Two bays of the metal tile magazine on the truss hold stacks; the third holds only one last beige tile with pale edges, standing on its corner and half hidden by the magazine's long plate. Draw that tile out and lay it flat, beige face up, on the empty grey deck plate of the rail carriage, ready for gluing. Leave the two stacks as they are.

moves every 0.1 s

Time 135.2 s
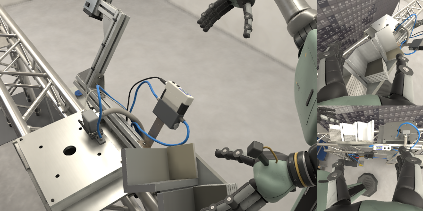C542 R546608458454562436427514567126t500425645i523574647m500574647r477574647e607601564 L528631339422559522523494597126t500576645i523426647m500426647r477426647e638626288

R502499501 L502499501
L499493507504500501500t500496500i500504500m500504500r500504500
L495485518511499503500t500492500i500508500m500508500r500508500
L491476529519498504500t500490500i500510500m500510500r500510500
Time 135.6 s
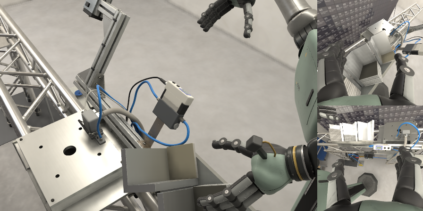C542 R546608458454562436427514567126t500425645i523574647m500574647r477574647e607601564 L526627344421554528522484596121t500570645i523432647m500432647r477432647e636626288

L489469537525497504500t500489500i500510500m500510500r500510500
L492466540529497502500t500491500i500510500m500510500r500510500
L496465540532498500500t500492500i500511500m500511500r500511500
L501467536532498496500t500494500i500511500m500511500r500511500
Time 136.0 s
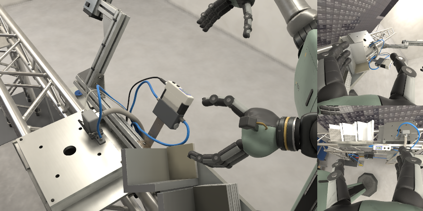C542 R546608458454562436427515567126t500425645i523574647m500574647r477574647e607601564 L522612361418537544519444581097t500560646i523445647m500445647r477445647e626628286

L505471532531497492500t500494500i500511500m500511500r500511500
L508479527529496488500t500494500i500511500m500511500r500511500
L510489522527494483500t500493499i500511500m500511500r500511500
L510500516522491479500t500491499i500512500m500512500r500512500
